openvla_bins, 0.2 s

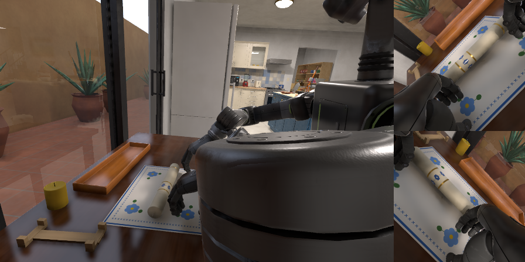R 2 146 691, -6 96 28, -99 -2 -14, 45, tips 15 17 125, 21 77 125, 4 77 125, -12 77 122, -28 79 109. L -13 205 496, -7 96 28, 96 14 -25, 40, tips 15 -21 124, 21 -76 125, 4 -77 125, -13 -77 122, -28 -79 109. Base. Camera 1145, 6 -96 -28

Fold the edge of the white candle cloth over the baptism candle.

128 136 130 128 128 128 120 128 128 128 128 128 128 128 128 128 128 128 128 128 128 128 127 135 130 128 128 128 114 128 132 129 128 126 128 129 127 128 128 128 128 128 128 128 128 128 128
